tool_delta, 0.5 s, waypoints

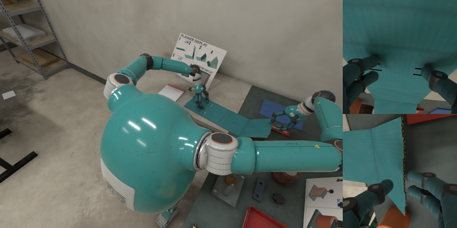R 567 643 548, -26 94 21, 74 34 -58, 19, tips 0 -18 145, 12 19 147, -12 18 147. L 250 751 803, 38 84 -38, 61 8 79, 59, tips 0 38 145, 12 -38 147, -12 -38 147. Base. Camera 1633, 3 73 68, 100 -4 0

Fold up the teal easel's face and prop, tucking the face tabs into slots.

R504571543516500500499t500499500i500498500m500499500 L507499513502501499512t500511501i500495501m500500500 B500500500
